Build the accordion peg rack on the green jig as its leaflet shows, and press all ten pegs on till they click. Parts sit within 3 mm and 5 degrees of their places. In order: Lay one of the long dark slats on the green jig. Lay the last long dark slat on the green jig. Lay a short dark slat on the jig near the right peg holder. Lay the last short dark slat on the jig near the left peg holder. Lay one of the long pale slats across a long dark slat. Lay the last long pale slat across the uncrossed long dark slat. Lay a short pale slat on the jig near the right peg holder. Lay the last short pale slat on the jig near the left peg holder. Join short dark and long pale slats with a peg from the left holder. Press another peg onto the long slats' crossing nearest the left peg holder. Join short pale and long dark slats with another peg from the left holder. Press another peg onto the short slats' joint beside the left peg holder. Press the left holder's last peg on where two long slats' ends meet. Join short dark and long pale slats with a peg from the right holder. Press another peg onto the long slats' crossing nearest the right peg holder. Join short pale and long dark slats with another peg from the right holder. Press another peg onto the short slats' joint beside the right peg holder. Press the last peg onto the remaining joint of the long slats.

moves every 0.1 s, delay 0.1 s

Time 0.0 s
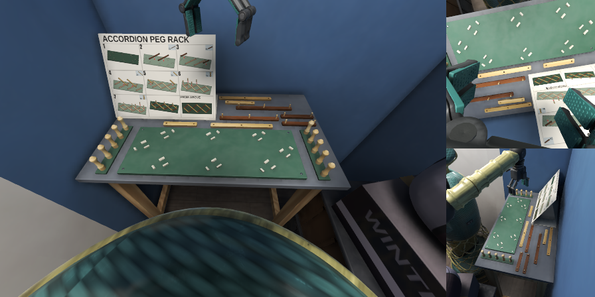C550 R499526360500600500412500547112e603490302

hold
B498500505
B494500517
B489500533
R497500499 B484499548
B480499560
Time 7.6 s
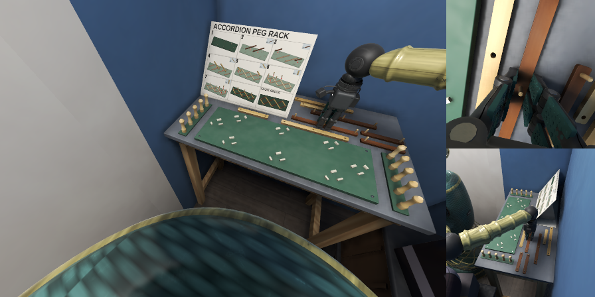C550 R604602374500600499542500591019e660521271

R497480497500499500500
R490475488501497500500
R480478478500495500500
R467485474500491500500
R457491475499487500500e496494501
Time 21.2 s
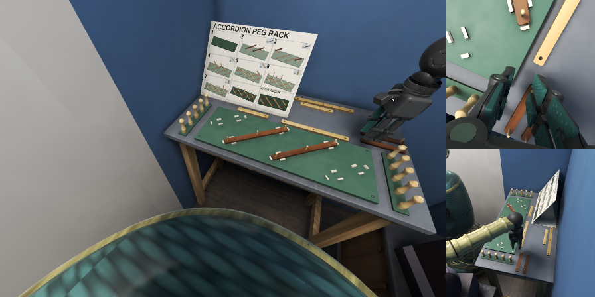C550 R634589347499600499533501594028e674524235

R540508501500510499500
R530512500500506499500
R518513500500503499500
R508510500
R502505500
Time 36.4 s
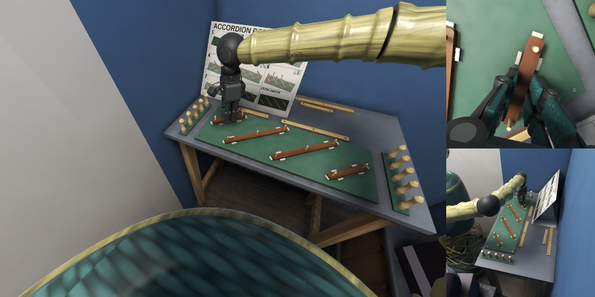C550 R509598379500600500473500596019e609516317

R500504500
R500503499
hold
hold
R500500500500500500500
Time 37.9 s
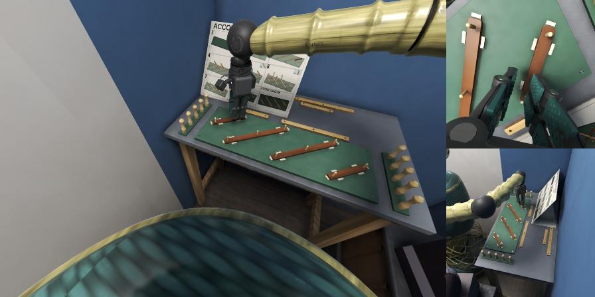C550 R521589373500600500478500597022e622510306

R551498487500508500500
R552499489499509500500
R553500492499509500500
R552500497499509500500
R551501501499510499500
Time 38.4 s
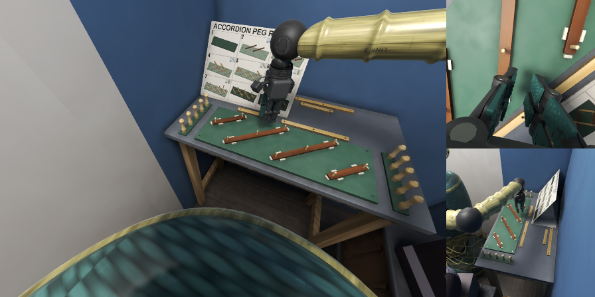C550 R549588368499600500493499600022e641511289

R551501505500510499500
R550501509500510499500
R549500513500511499500
R548499517500511500500
R547499521500510500500
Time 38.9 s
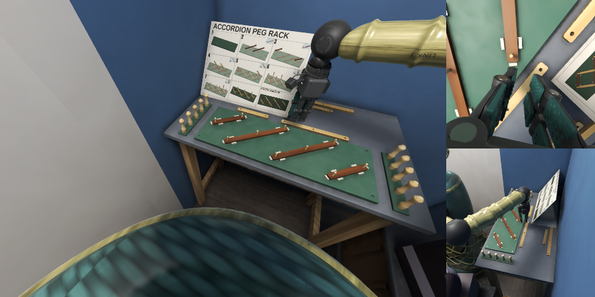C550 R578589373499600500514500599022e651514279

R546500525500510499500
R543500529500509499500
R541500532500509499500
R540500535500509499500
R538500537501508499500
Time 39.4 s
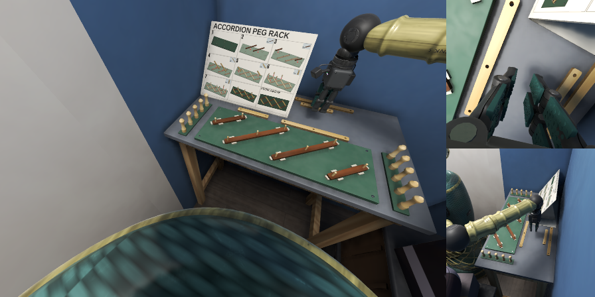C550 R602588389499600499532501595022e652518281

R535502536501507499500
R532503534501506499500
R525506531500504499500
R518509526500503499500
R510511516
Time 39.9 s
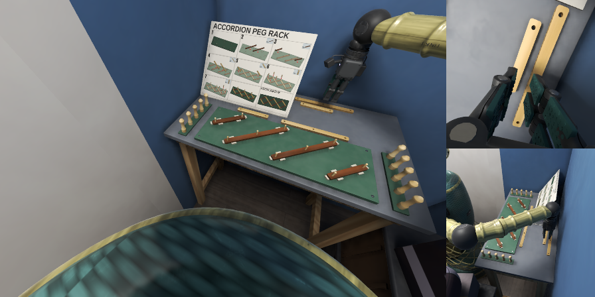C550 R617591405499600499540502591022e648524290

R504510508
R500506503
hold
hold
hold
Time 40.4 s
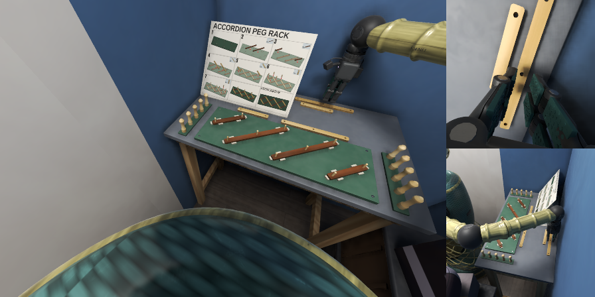C550 R619594408500600499541501591022e647526292

R499501500
R499503500
R499504500501501500500
R498505500
R498505499
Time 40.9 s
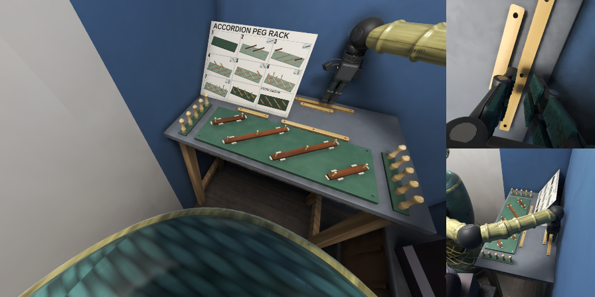C550 R619595408500600500542500591022e648526291

R499506500
R500506500
R500506500
R500506500
R499506500
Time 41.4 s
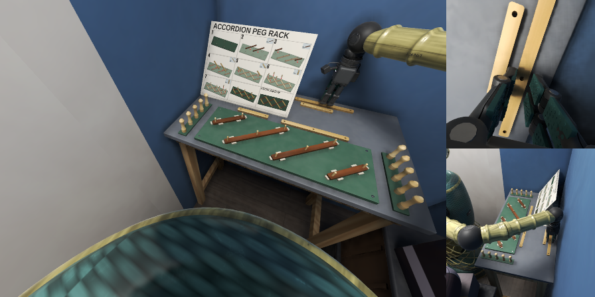C550 R618599408500600500542500591022e648527292

R499506500
R500506500
R500506500
R500505500
R499503500
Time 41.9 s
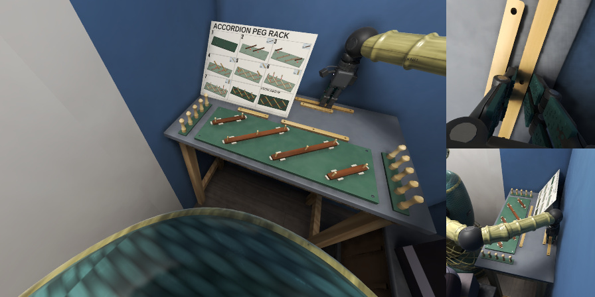C550 R618602408500600500542500591022e648529292

hold
hold
R500500500500500500477
hold
hold
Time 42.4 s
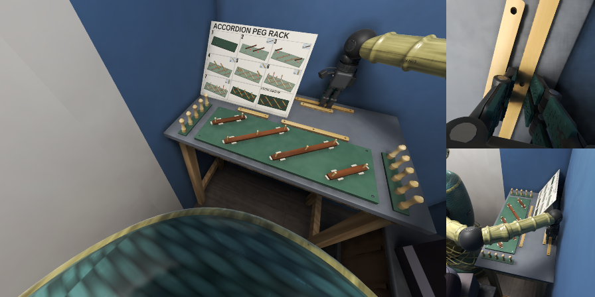C550 R618603408500600500542500591020e648529292

hold
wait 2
R499489499
R499478497
R499467490500501500500
R499465480500503500500
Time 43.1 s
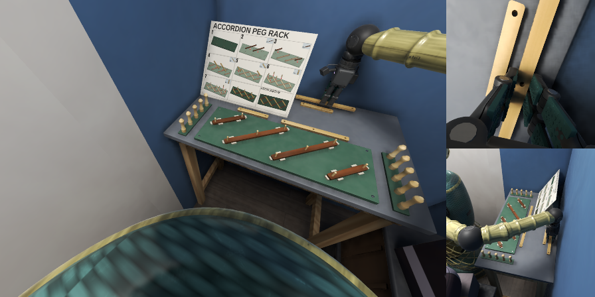C550 R618595406500600500542500591019e649525290

R499472467500506500500
R497483456499508500500
R494491450499510501500
R491495448499512501500
R487498448499513500500e518493462
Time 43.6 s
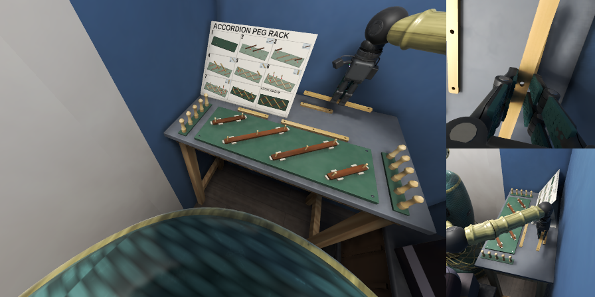C550 R616586386500600501554499584019e658516270

R483500450499513500500e514494466
R478501452499514501500
R473500453499515501500
R469499457499515501500
R466500462499514501500
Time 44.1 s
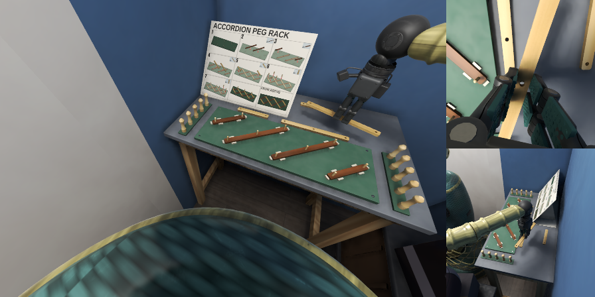C550 R605585360501600501574499567019e663511254

R463501465499513500500
R460501466499513500500
R457501471499511501500
R458503476499509501500
R463507482499507501500
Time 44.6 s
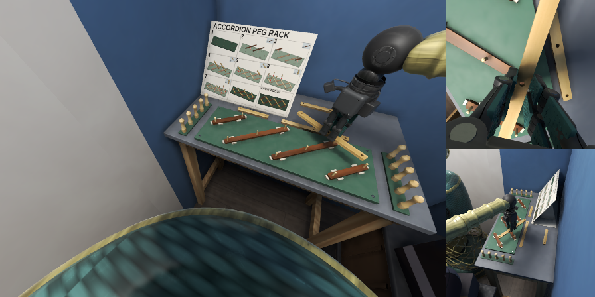C550 R583586341501600500588499548019e659503252

R470509487500505501500e493496511
R480511492500503501500
R490511495
R496507498
hold
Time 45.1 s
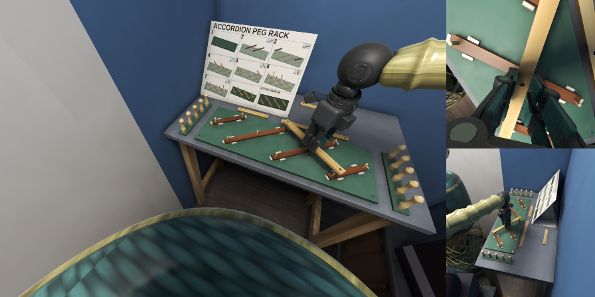C550 R574591337500600500590500543019e657502255

hold
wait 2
R500502501
R500504502
R500505501
R500505500500500499500
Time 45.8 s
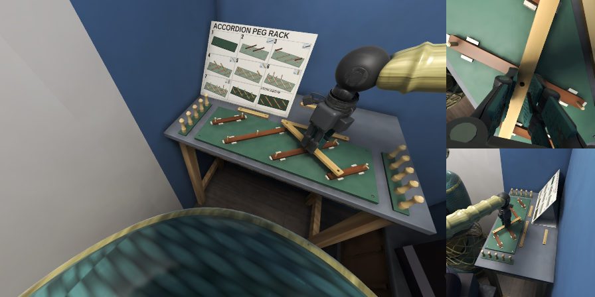C550 R574592338500600500590500543019e657502256

R500506500
R500506501
R500506500
R500505500
R500505500
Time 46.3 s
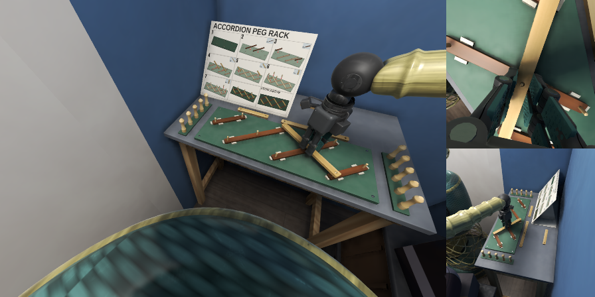C550 R574596338501600500590500543019e657503258

R500505501
R499505501
R499503500
hold
hold
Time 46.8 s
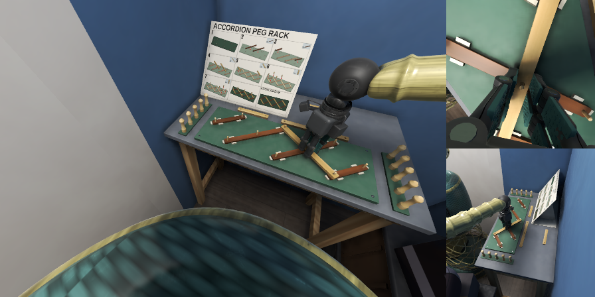C550 R574597338500600500590500543019e657504258

R500500500
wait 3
R499500500500500500515
R499500500500500500507
hold
hold
R500497500
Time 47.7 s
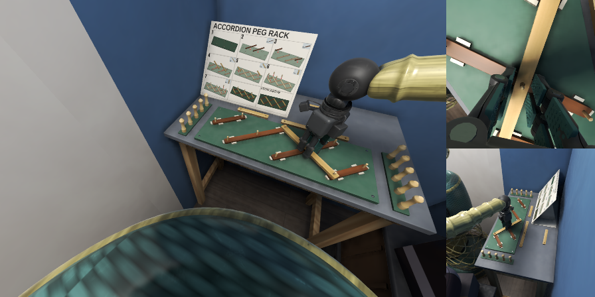C550 R574598338500600500590500543027e657504258

R501489500
R503482501
R505479507500497500500
R508482514500492500500
R512488522500487500500
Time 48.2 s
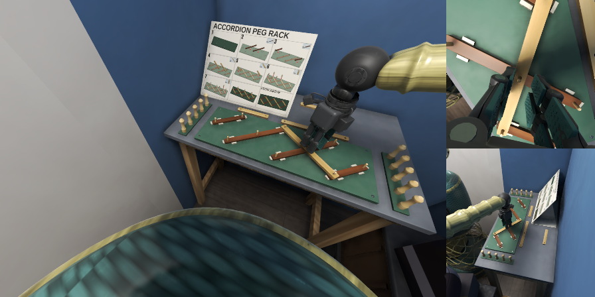C550 R576590340500600500589500546027e657502256

R515494525499483500500
R515498525499482500500
R514500524500482500500
R513501523501481500500
R513503523501481500500
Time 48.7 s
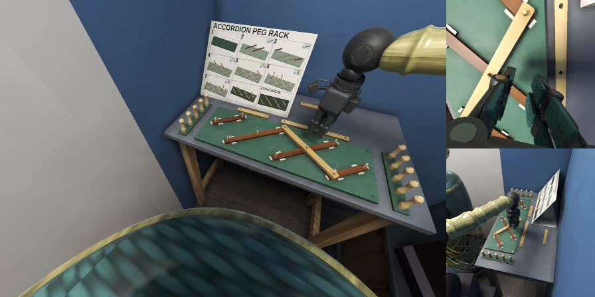C550 R583588353500600500570501572027e658508261

R514504523500482499500
R513505524500483499500
R511507523500486500500
R510510520501489500500
R507512513501494500500
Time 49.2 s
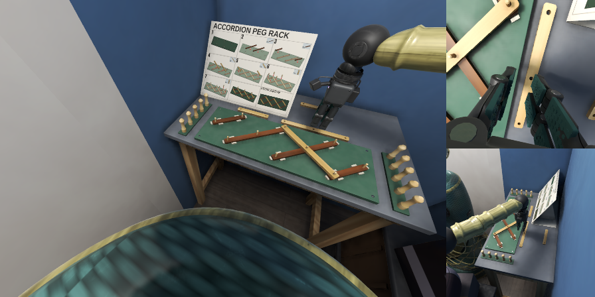C550 R591591366500600499543501590027e658514268

R503510506
R501506501500499500500
hold
hold
hold
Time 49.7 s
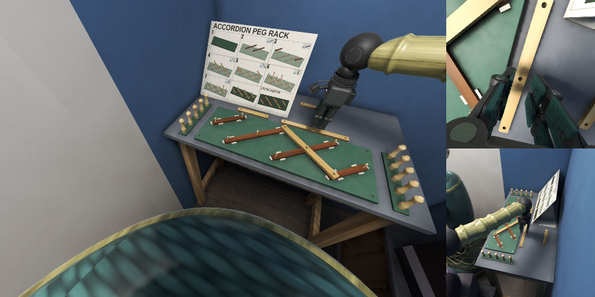C550 R592594367500600499541501591027e658516269

R499505500
R499511500
R499515501
R499514501501500499500
R499512501e502507503
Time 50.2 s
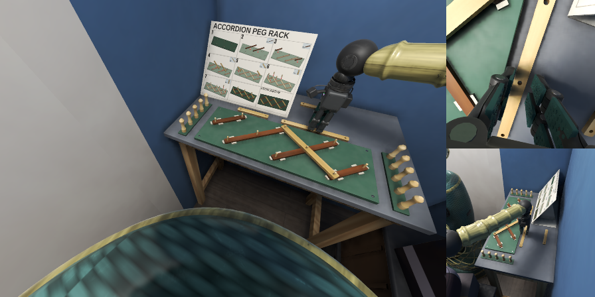C550 R591600368501600500541500591027e658518271

R499509500500500500500
R500505500
hold
R500499500500500500473
R500500500
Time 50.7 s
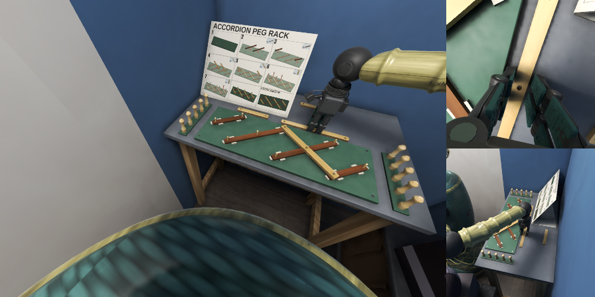C550 R591602368500600500541500591025e659520271

hold
hold
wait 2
R499491500
R497480500
R490470499500502500500
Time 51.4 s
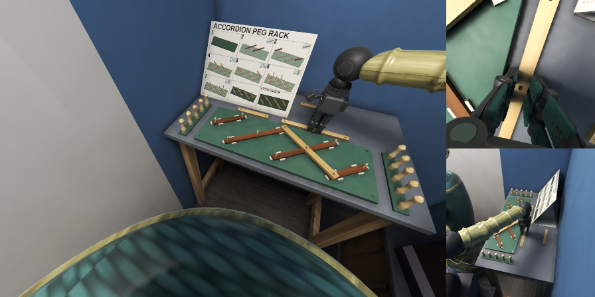C550 R591600368500600500541500591019e658518271

R481466499500504500500
R468471497500509500500
R457480494499513500500
R454490492500515500500
R456496491500517500500
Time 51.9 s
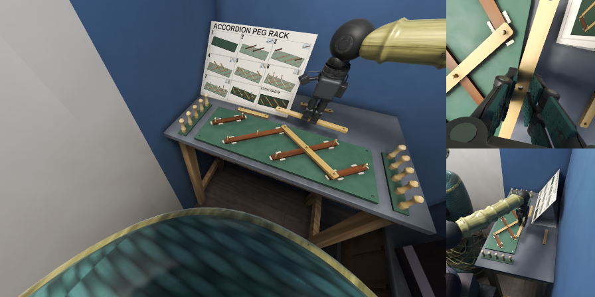C550 R576586366500600500555500584019e650507275

R459500491500518500500
R460501492500517501500
R459501492500517501500
R458499491500517501500
R457501490500516500500
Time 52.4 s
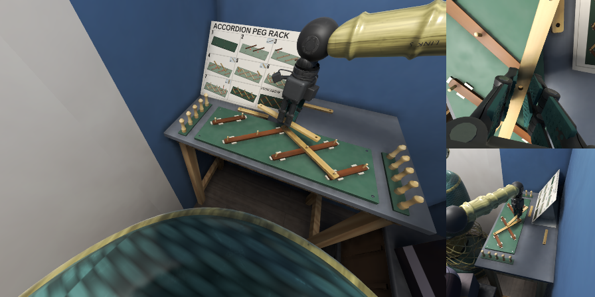C550 R551586361500600500581500559019e637498282

R458503490500514500500
R465507493500511501500
R473510495500508501500
R484511497
R492509498500502500500
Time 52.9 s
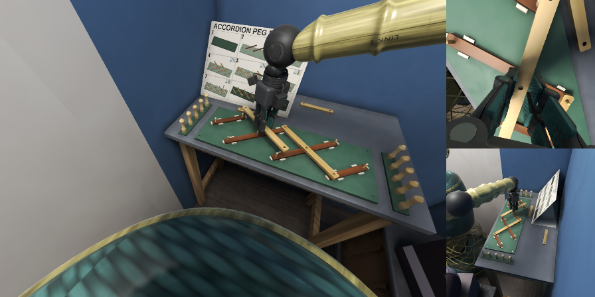C550 R535589357500600500590500544019e625492289

R497505499
hold
hold
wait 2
R500501501500500501500
R500503501
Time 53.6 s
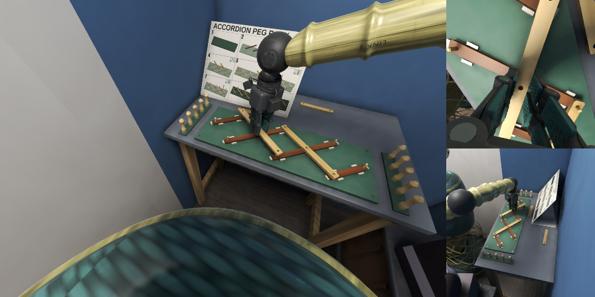C550 R534591357500600500590500543019e625493290

R500504501
R500505501
R499505500
R500506500
R500505500
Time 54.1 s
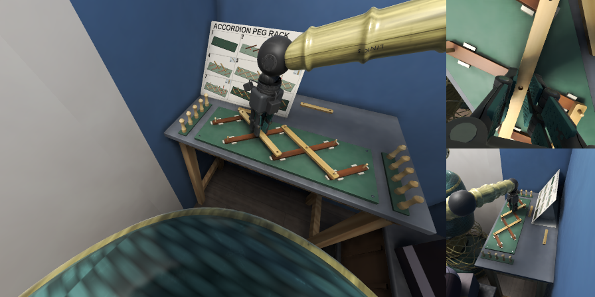C550 R534594357499600500590501543019e625494291

R500505500
R500505500
R500506500
R500505500
hold
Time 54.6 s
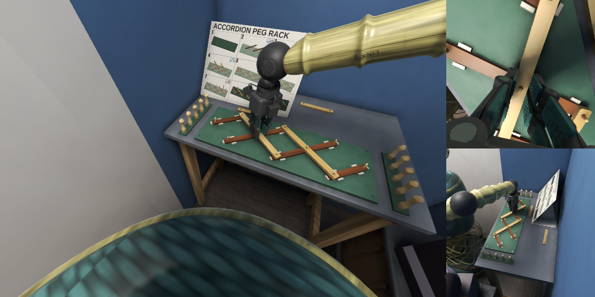C550 R534597357499600500590501543019e625495292

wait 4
R499502500
R499503500
R499504499
R499504499500500500500
hold
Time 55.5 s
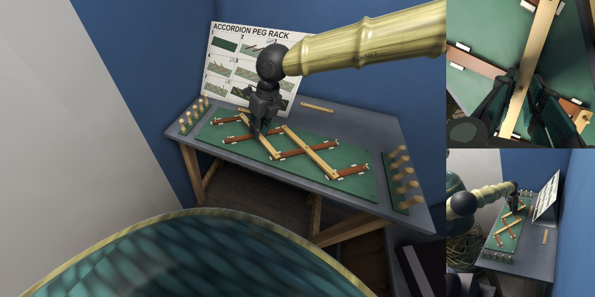C550 R534597357500600500590500543019e625495292

hold
R500500500
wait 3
R499500500500500500515
R499500500500500500509
hold
hold
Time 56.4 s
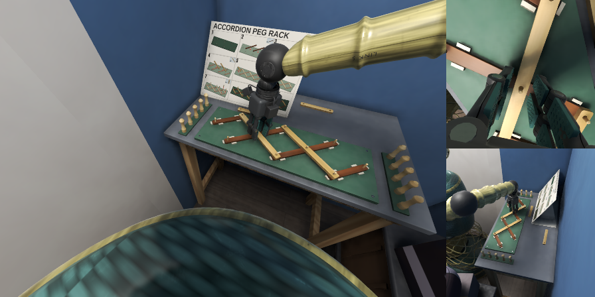C550 R534597357500600500590500543029e625495292

R500498500
R500491500
R503483501500499500500
R512475504500498500500
R524474508500496500500
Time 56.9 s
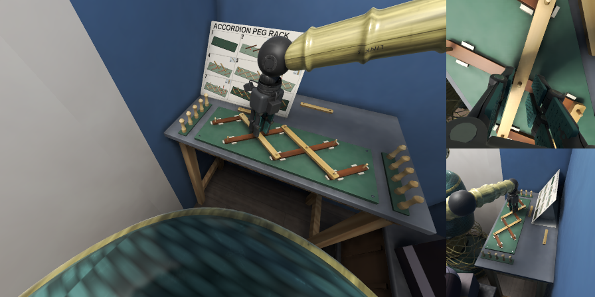C550 R536591358500600500590500544029e627493289

R537483511500494500500
R544492515500492500500
R546497519500489500500
R546499522500488499500
R547499523500487499500
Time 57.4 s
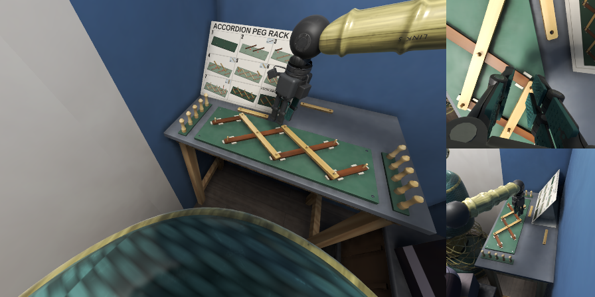C550 R559585367499600500581500559029e639500282

R547500524500487499500
R546500525500486500500
R545501526500486500500
R546501526500486499500
R546501528501487499500
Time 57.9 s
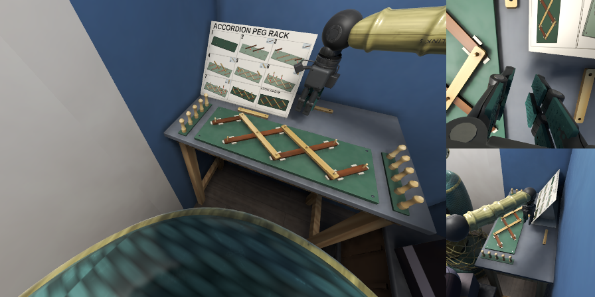C550 R584586380499600499563501577029e648510280

R544499531501487499500
R541499535500488499500
R534503537500490499500
R527510535501492499500
R517515528501495499500
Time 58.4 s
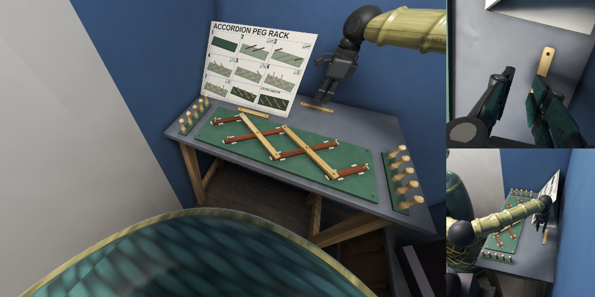C550 R604587398499600499546501589029e648519287

R508517520501497499500
R502515511
R499512504
hold
hold
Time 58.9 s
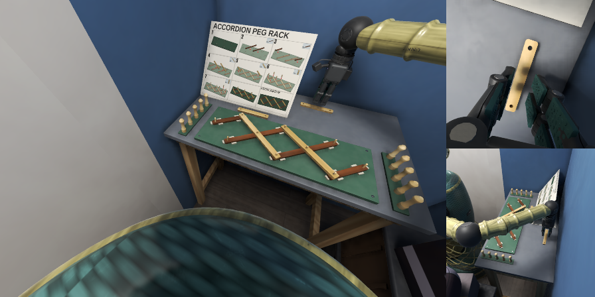C550 R607594404500600500544500590029e646523291

hold
hold
R500506499
R501511499
R501515499
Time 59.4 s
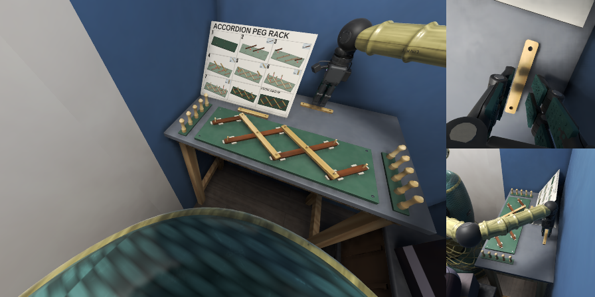C550 R607597403500600500544500590029e647524291

R501515498
R501513498
R501509500
hold
hold
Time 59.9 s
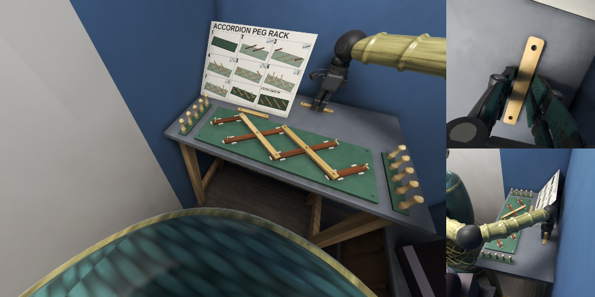C550 R607602403500600500544500590029e648526291

R500499500500500500471
hold
hold
hold
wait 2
R500490499
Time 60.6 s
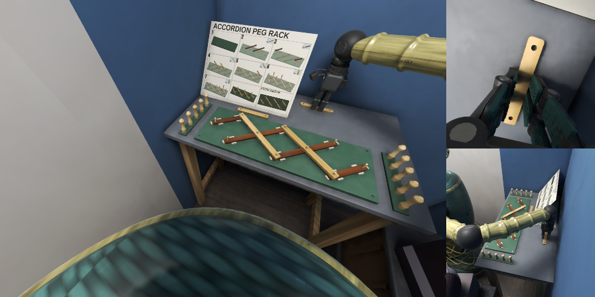C550 R607602403500600500544500590019e648526291

R500480498
R499469490500502500500
R499466479500504500500
R499471465500507500500
R498480454500511501500
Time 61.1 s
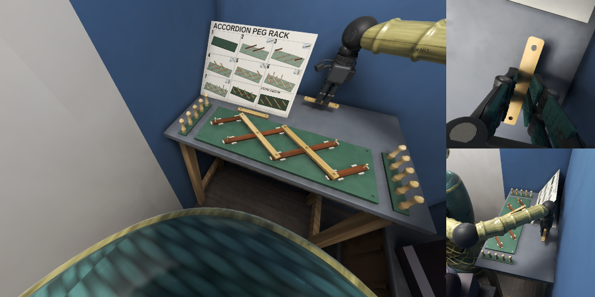C550 R607588394500600501549499587019e651518283

R500490449499514501500
R502496448499516500500
R501499447499518500500
R500499446499519501500
R500500446499518501500
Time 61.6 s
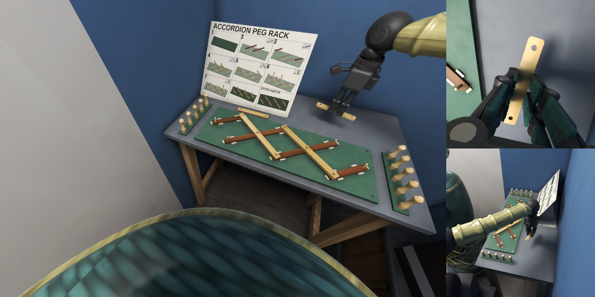C550 R608585367500600501573499568019e661511259

R499501447498517501500e515498458
R496503448498516500500e514500460
R495506450499514500500
R496508457499510500500
R499510466499507500500
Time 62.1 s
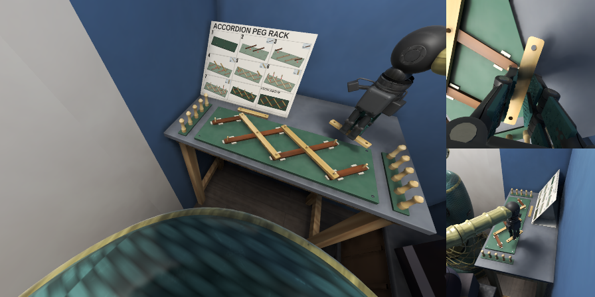C550 R606587340500600501588499547019e668511238

R500511479499504500500
R499510490
R499506497499501500500
hold
hold
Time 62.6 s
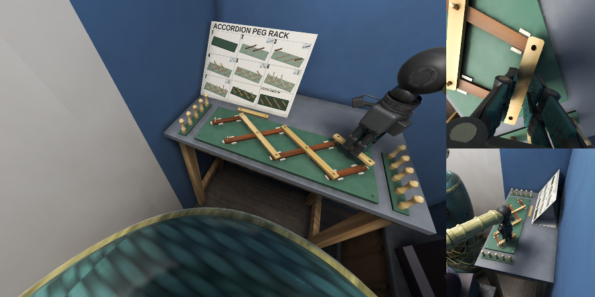C550 R606591334500600500590500543019e670513234

hold
R499500500
R500501499500500501500
R500503499
R500504499
R500505500
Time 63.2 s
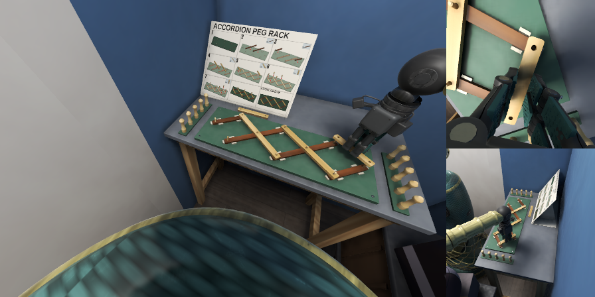C550 R606592334499600500590501543019e670513234

R500505500
R500505499
R500506499
R500506499
R499505499
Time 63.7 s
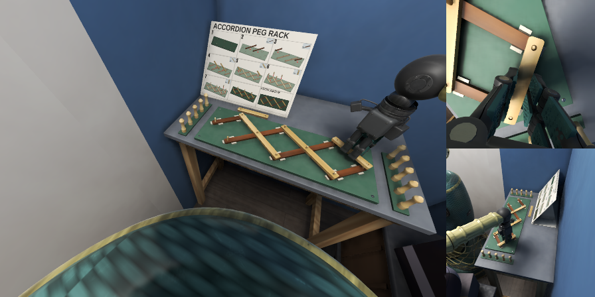C550 R607595334499600500590501543019e670515234

R500505499
R500504499
hold
hold
hold
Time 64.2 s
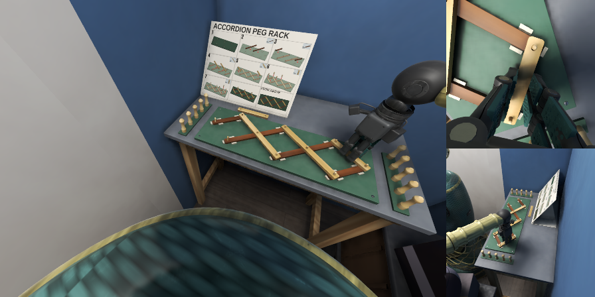C550 R607597333499600500590501543019e671515234

R500500500500500500500
hold
hold
hold
R500500500500500500514
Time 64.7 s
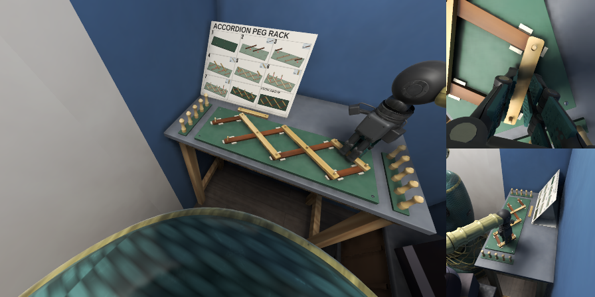C550 R607597333499600500590501543019e671515234

R500500500500500500506
hold
R499499500
hold
hold
